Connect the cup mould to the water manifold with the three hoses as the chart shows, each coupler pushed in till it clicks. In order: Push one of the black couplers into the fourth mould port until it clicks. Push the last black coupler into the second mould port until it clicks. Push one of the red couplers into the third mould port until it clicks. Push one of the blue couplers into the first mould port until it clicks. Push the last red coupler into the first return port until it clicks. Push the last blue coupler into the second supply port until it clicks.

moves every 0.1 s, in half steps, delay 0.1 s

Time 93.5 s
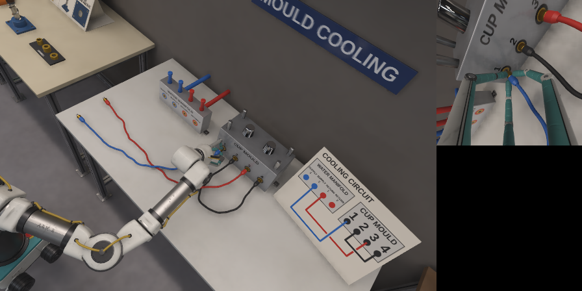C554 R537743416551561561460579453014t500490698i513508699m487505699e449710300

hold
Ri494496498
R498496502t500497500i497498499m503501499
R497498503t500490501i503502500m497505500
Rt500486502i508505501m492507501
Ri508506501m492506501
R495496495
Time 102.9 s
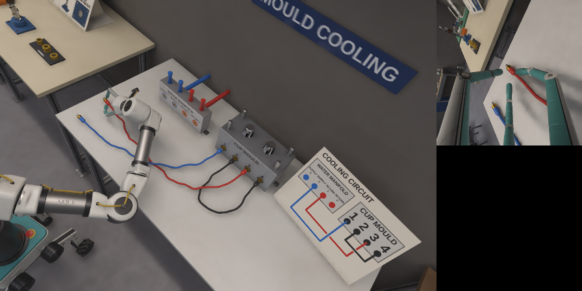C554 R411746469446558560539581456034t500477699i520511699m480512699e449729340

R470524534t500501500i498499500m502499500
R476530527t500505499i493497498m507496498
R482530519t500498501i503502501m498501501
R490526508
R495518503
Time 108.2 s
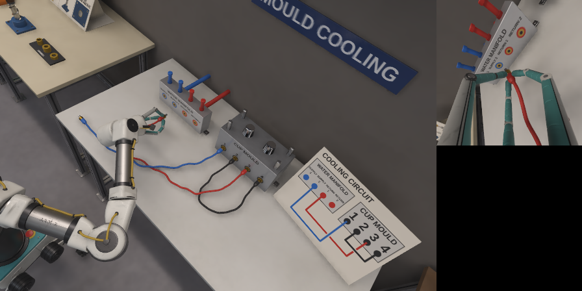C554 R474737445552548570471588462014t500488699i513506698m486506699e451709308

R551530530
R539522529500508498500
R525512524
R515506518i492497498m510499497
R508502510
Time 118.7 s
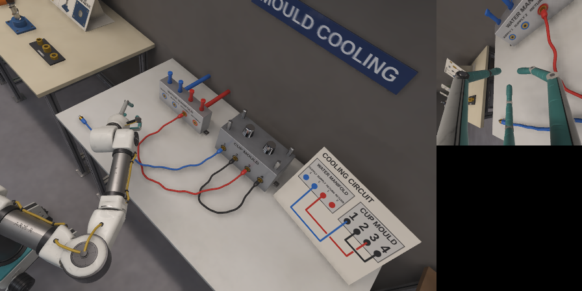C554 R437726439502552586499586448044t500472699i524514699m475514699e444686289

R420498491496454501500
R421500489496452499500
R419504488496452499500
R419508488496454499500
R418514492496454499500
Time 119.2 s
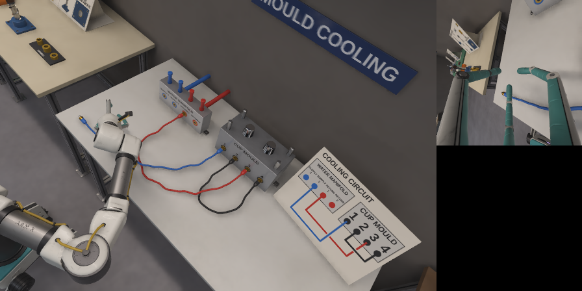C554 R419727436473555579518583448044t500472699i524514699m475514699e445688290

R421518495496454499500
R427526496497454497500
R433536496497454497500e509540543
R441542497497458497500
R451546501497466497500
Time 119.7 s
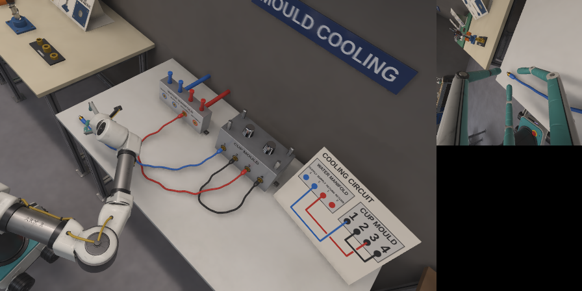C554 R402734434449558564536582455044t500472699i524514699m475514699e447697300

R462546504498476498500
R472544504498486498500
R481536504
R487528503
R491516502500500500500
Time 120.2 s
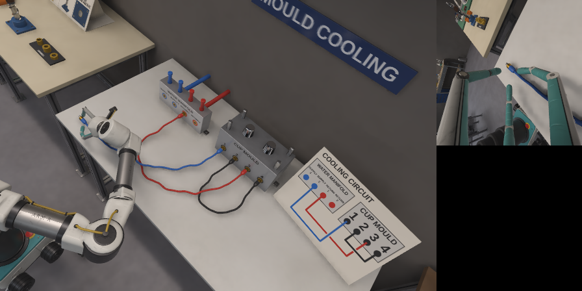C554 R396744434443559557542581458044t500472699i524514699m475514699e447703305

hold
hold
hold
R490502508t500502500i498498500m502499500
R482504515500498500500t500505500i496497500m504497500
R474510525
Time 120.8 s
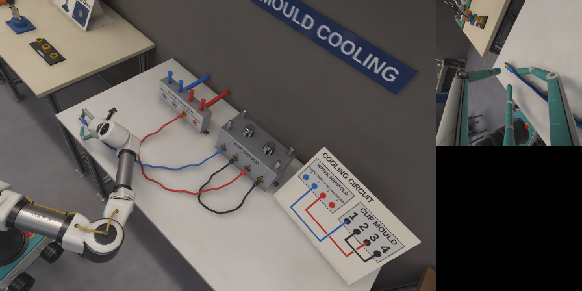C554 R395745435442559557542581459041t500473699i523513699m476514699e447705307

R471514529t500500501i499500500m501500500
R468520532t500504499i494497498m506497498
R469524530t500502500i498499500m502499500
R477528522500498500500t500504499i496498499m504497499
R485528513t500500501i502501501m499501501
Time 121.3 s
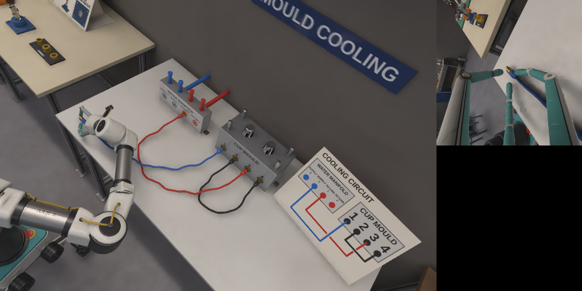C554 R390750442442559556542581459029t500478699i518510699m482510699e447710314

R492524507
R493518503
R496512501
Ri501503501m499503501
Rt500504499i499503501m501503501
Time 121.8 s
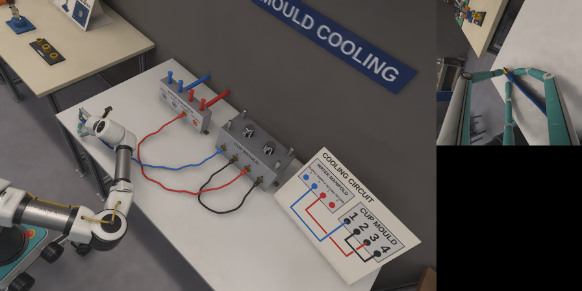C554 R389753443441558556542581459027t500478700i518507698m482507698e447712315

Rt500506499i497502501m504502501
Rt500506500i496502501m504502501
Rt500504500i496502501m504502501
Rt500504500i496502501m504502501
Rt500499500i500504501m505501501
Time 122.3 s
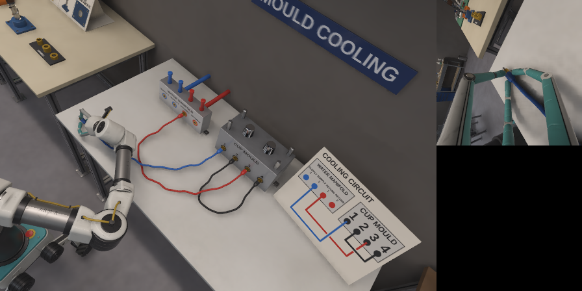C554 R389754443441558556542581459018t500484700i515504699m486504699e446712315

Rt500499500
Rt500503499i496502499m503502499
Rt500509498i491499498m507500498
hold
Rt500507498m507499498
hold
R498502500
R498500500
R498498500
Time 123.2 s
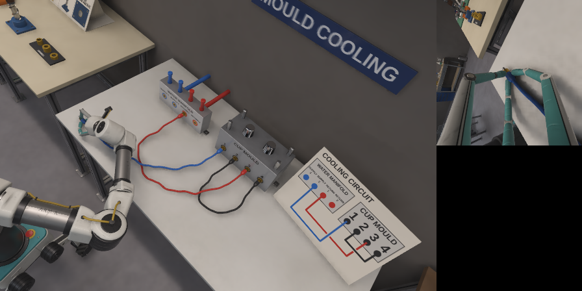C554 R388754443441558556542581460015t500486699i514504699m488504699e446713315

R498494500
R498488500
R498482498
R498476498t500504499i492496497m507497497
R502466498500502500500t500502499
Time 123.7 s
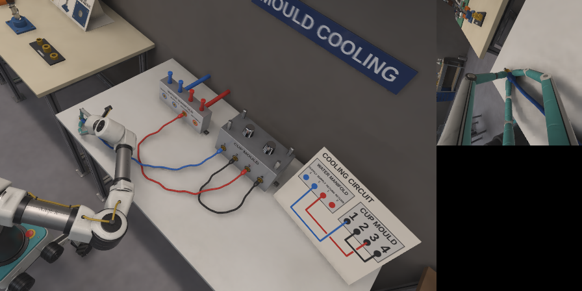C554 R389752443441559556542581459014t500489698i514506699m488505699e447712315

R508458500500504500500m508497497
R520448502500512500500
R532442503502520500500
R545442502502530500500
R553444499503538503500
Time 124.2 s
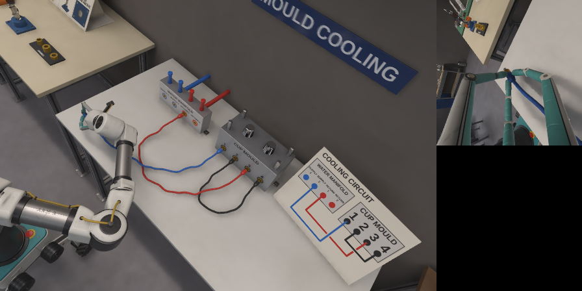C554 R395741444448558562537581455014t500488698i514506699m488505699e448706312

R557448502503542503500
R560456505503544503500
R566466508504544501500
R570474507504546501500
R570480507504546501500t500502500m508499498
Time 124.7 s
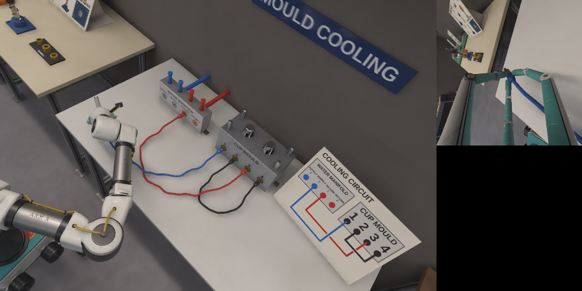C554 R411732446471556578519583448014t500488698i514506699m488505699e448697303

R567484504504546501500
R566490506504544501500
R568494509504544499500
R569500511504544499500
R571504511504546499500
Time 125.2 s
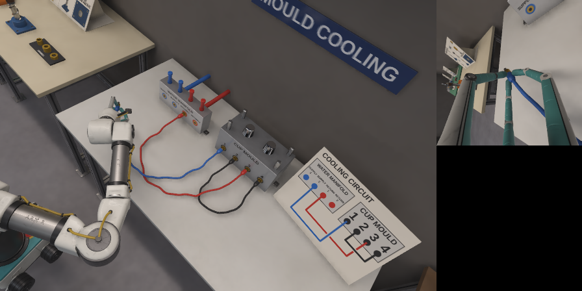C554 R428731448498553585501585447014t500488699i514505699m488505699e448694301

R574506510504546499500
R574508508504546499500
R570510507502546498500m509498497e505510524
R567512511502546498500
R568514515505548497500
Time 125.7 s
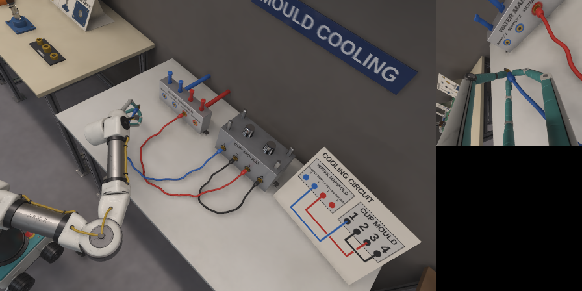C554 R447733450527550582484586452014t500488699i514505699m488505699e449696305

R568520519505548497500t500501500
R564524526503546497500
R561526532502544498500i491497497
R555528539502538498500
R551528540502530498500
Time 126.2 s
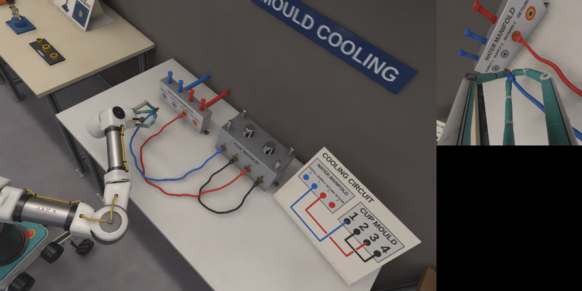C554 R463739456553548570470588463014t500488699i514505699m488505699e449706320

R541526538500518498500
R534520532
R523512526
R517506518
R508502512
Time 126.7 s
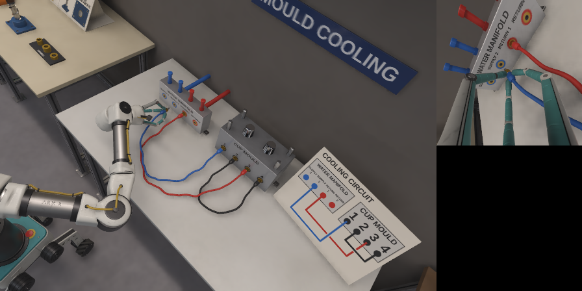C554 R472744463559547565468588465014t500488699i514505699m488505699e448710328

hold
R499496504
Ri490497497
hold
hold
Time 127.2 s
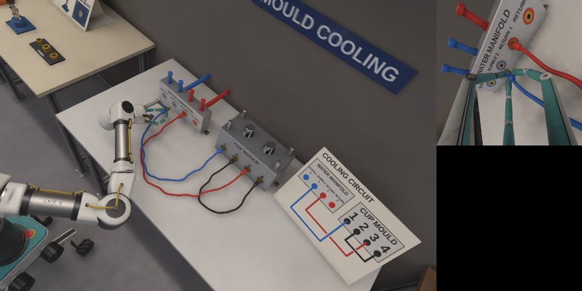C554 R472744464559547566468588465014t500488699i514505699m488505699e448711329

R498494508503504497500
R503492515505506495500e498504520
R506494520
R509494516i490498497
R510496512500502498500
R512494511m508498498
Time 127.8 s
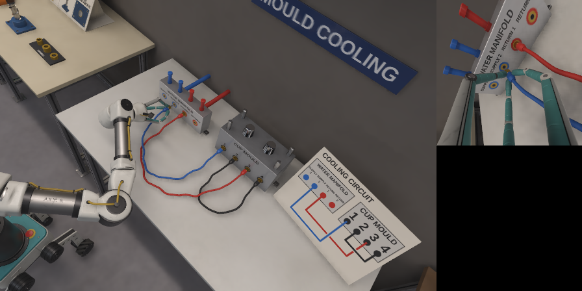C554 R474743467562545565469590468014t500488699i514505699m488505699e447712332

R512496513
R510496512
R508498512i491497497m509498497
R506496511
R506496510
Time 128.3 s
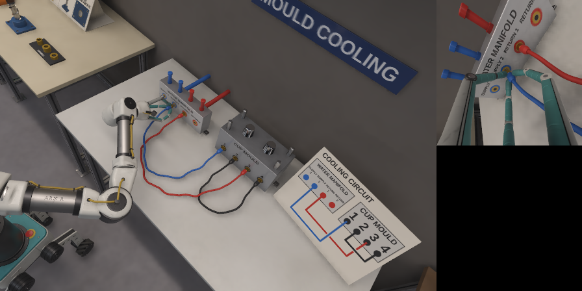C554 R477743470562544565469590468014t500488699i514506699m488505699e447712335

hold
hold
hold
Ri495498499m504499499
R500498502t500499500i499500500m500500501
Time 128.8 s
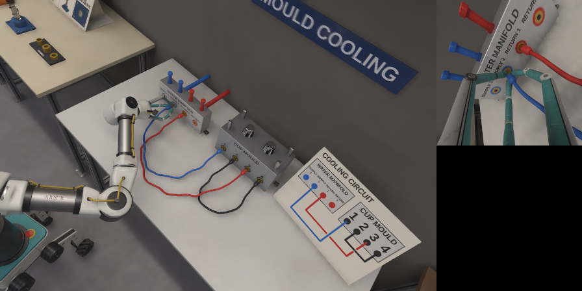C554 R477743470562544565469590468014t500488699i514506699m488506699e447712335

R500500502i501500500m499500500
R500500502t500498500i501501500m499501500
R498500500t500497500i502501500m499501499
R495498497t500497500i502502500m498501500
R492496492500498500500t500492500i505504500m494504500
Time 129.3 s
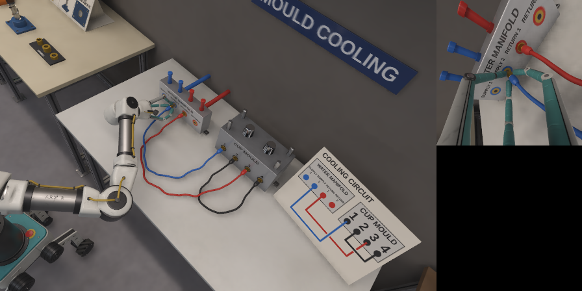C554 R478743471562544565469590468020t500485699i517507700m486507699e447712336

R487496485i504504500
R480500477t500494500i502503500
R475504472502498500500
R475508474502496498500m500501500
R479508475
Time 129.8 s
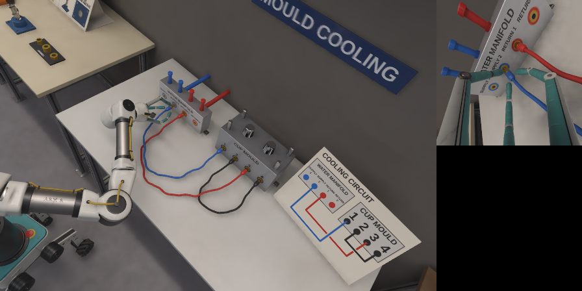C554 R474744466561544566470590468033t500477699i520511700m480511699e447712331

R485506484
hold
hold
Rt500501501i497499500m502499500
Rt500504501i495498500m504497500
Ri495497500
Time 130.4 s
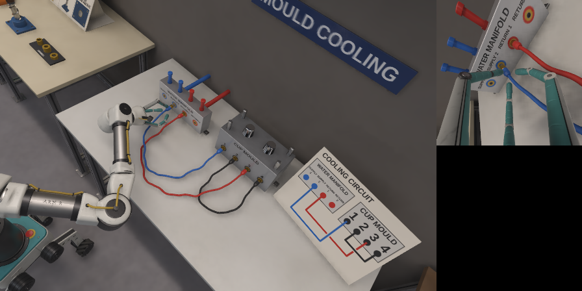C554 R473745465561543567471590468029t500478700i518511700m482510699e447712329

Rt500506500i496497500m504498500
Rt500506500i496497500m504498500
Rt500506500i496497500m504498500
Rt500506500i495498500m504498500
Rt500506500i495498500m504498500
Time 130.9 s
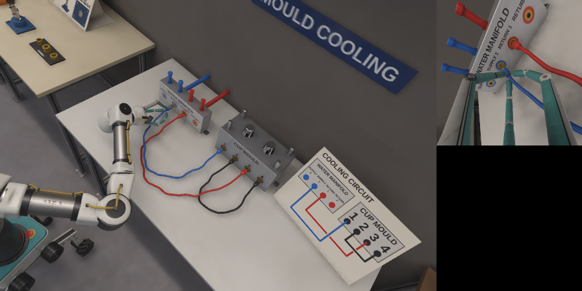C554 R473745465561543567471590468013t500488700i511506700m488507699e447712329

Rt500506500i495498500m504498500
Rt500501500i496497500m504497500
Ri495497500m505497500
Ri494496499m506496499
Ri493496499m507496499
R503492503t500503499i495497498m505497498
R508488508t500508497i489494495m511494495
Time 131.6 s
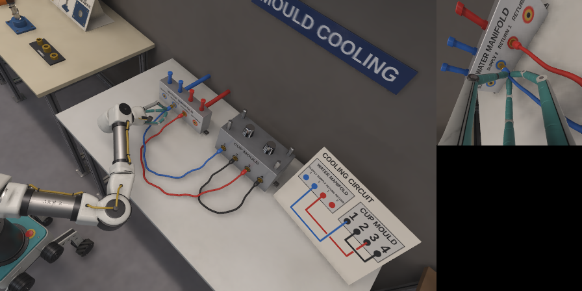C554 R472745464561543567471590468007t500490700i508504701m490505701e447712329

R511484515t500509497i487493495m513493495
R512482519i488493495
R514482519
R516484520
R520488521i488492495
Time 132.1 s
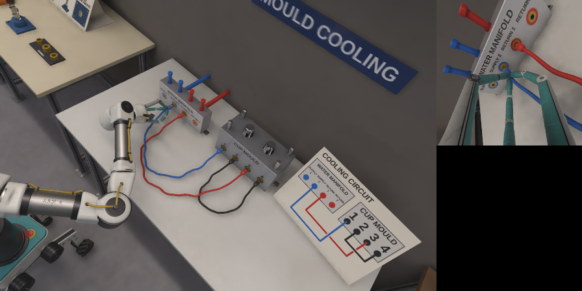C554 R474743466561544566470590468004t500495699i507505700m491506700e447712331

R518492520
R507498508
R495502493
R490506488
R487506487t500505498i486491495m513491495e501494484
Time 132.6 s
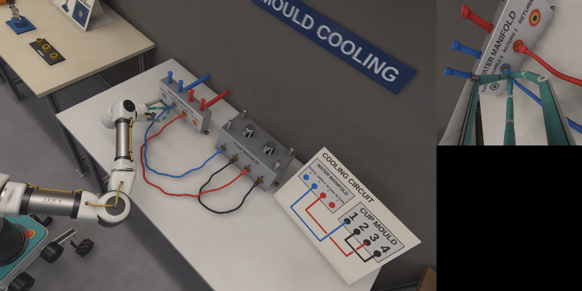C554 R475743466561544566470590468004t500495698i508505700m491506700e447712330

R488502489t500508497i484491494m515491494e502494490
Rt500510497i483491493m516491493
Rt500511496i482491492m517491492
Rt500512495i480490491m519490491
Rt500514495i479490491m520490491
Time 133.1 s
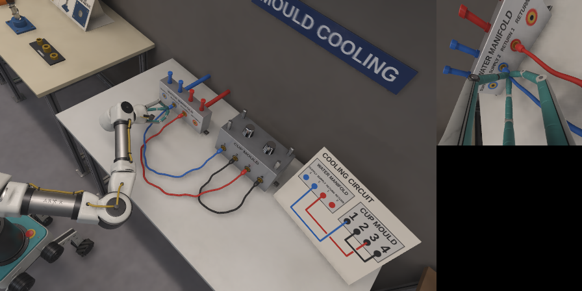C554 R474744466561543567471590468004t500493699i508503701m491504700e448711329

R493498496i479489490
Rt500507496i486494493m513494493
R494496499t500495499i500502497m500501497
R495492497t500486501i510507499m491506499
R491484496t500485502i511509500m490508500
R488470491i511508501m490507501
R487462487t500497500i504503500m496503500
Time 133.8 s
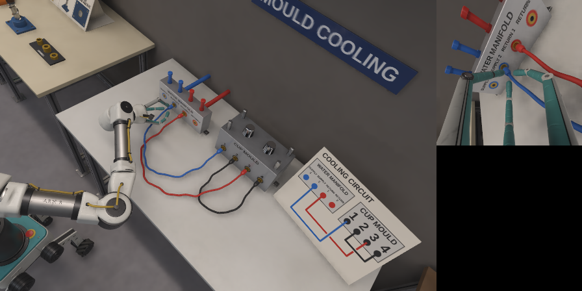C554 R473742465561543567471590468031t500478700i519511700m481511699e448711329

R476448476498500502500
R466434468497500503500t500498500i501501500m498501500
R455422462493500505500t500492500i507504500m493504500
R450418456490500508500t500487500i511506500m489506500
R449414454487500512500t500484500i515508500m486508500
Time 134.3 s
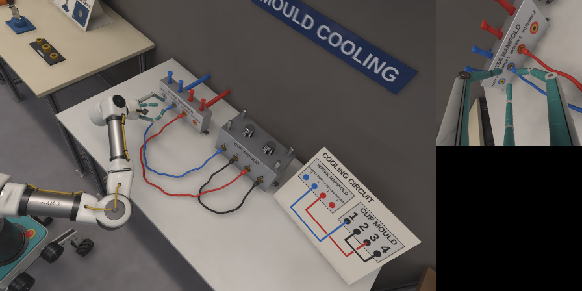C554 R466728458560547565468588465047t500470700i526515700m474515699e449705327

R450412450487500513500t500483500i515509500m485509500
R450414448485500513500t500484500i514508500m486508500
R452418447485500513500e506456501
R455426451485500511500
R462434457488500510500m498501500
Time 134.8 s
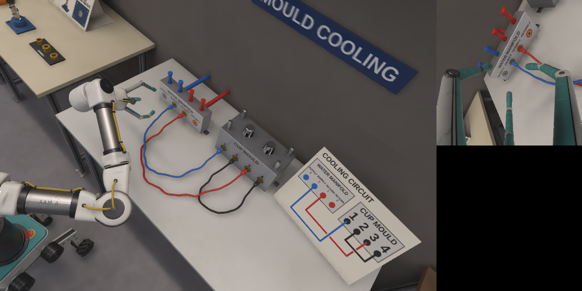C554 R456711446554559560460581457088t500449700i544525700m456525699e451696327

R468450466490500508500
R478464477
R487476487497500503500
hold
hold
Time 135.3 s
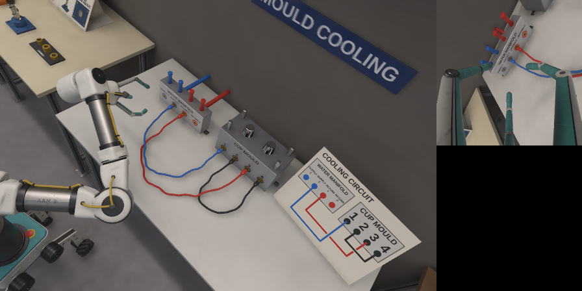C554 R451704441552564557457577453089t500449700i544525700m456526699e451692328

hold
hold
hold
hold
hold
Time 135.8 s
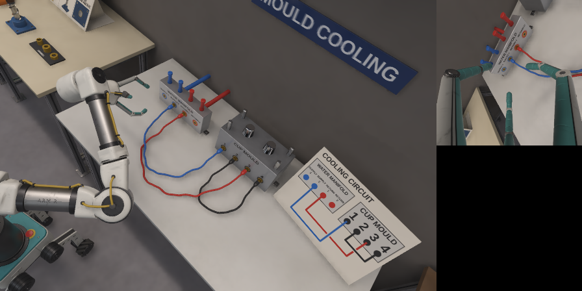C554 R451704441552564557457577453089t500449700i544525700m456526699e451692328

hold
hold
hold
hold
hold
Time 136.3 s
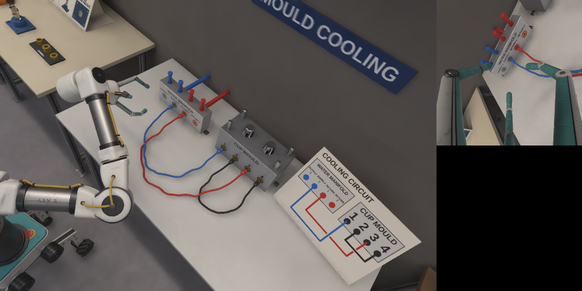C554 R451704441552564557457577453089t500449700i544525700m456526699e451692328

done
